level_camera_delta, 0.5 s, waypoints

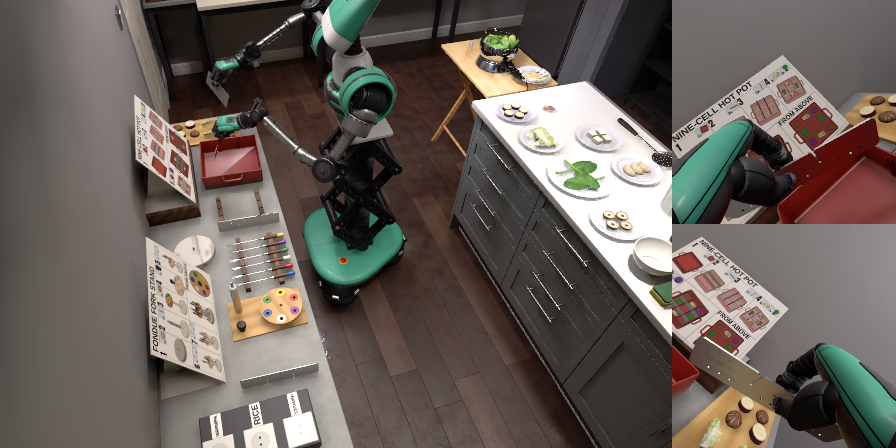R -524 1198 1921, -46 85 -27, -73 -53 -43, 0, tips 15 41 123, 23 52 124, 5 53 125, -10 43 56, -22 42 51. L -463 1227 1601, -40 91 12, 91 41 -5, 0, tips 15 -40 124, 23 -52 125, 6 -52 125, -10 -42 56, -22 -41 51. Base. Camera 1435, 0 74 67, 100 0 0

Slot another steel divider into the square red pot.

R500499500500500500501t502518492i498491496m500493497r500500500l500500500 L474576532499500468501t502480492i498509496m499508496r500500501l500500500 B500500500
